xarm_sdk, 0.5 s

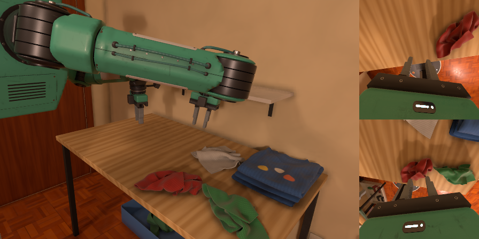R 607 -253 268, -12 10 -99, 31 -94 -13, 34. L 493 -7 245, 4 1 -100, -34 -94 -2, 36. Base. Camera -116 -818 584, 69 65 -32, 69 -72 4
right.set_servo_cartesian([607.4, -253.0, 268.1, -172.3, 4.8, 18.7])
right.set_gripper_position(265)
left.set_servo_cartesian([492.5, -6.7, 245.0, -178.6, -1.9, -19.9])
left.set_gripper_position(277)
base.move(0.0, 0.0, 0.0)

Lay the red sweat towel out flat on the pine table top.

right.set_servo_cartesian([590.3, -270.2, 221.0, -164.9, 7.4, 31.7])
left.set_servo_cartesian([448.1, -55.5, 199.3, -178.5, -1.1, -42.5])
base.move(-0.1, 0.3, 0.0)
